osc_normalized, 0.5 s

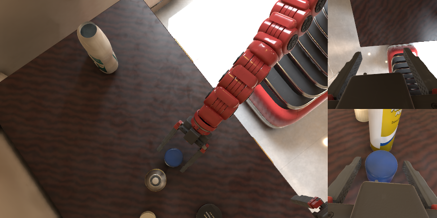R 834 -22 35, 79 16 -59, 20 -98 0, 80. L 681 257 286, 0 0 -100, 0 -100 0, 80. Camera 871 -25 1035, -10 -13 -99, -80 60 1

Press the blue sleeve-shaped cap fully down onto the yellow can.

[-0.004, -0.003, 0.013, 0.000, 0.000, 0.000, 0.00, 0.000, 0.000, 0.000, 0.000, 0.000, 0.000, -1.00]
